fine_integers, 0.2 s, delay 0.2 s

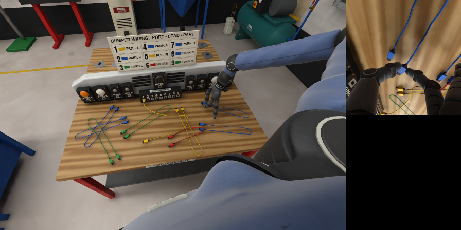R 627 -630 921, 18 17 -97, -92 38 -10, 65, tips 0 -16 177, 15 126 155, -15 16 178. Base. Head -30 53. Camera 118 -49 1749, 52 -30 -80, -51 -86 0
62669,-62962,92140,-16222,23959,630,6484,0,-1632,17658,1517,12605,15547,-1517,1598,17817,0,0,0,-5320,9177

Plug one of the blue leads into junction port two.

63234,-61915,92130,-15811,24243,617,4954,0,-953,17426,1517,12627,15527,-1517,467,17388,3,-3,1,-5314,9175
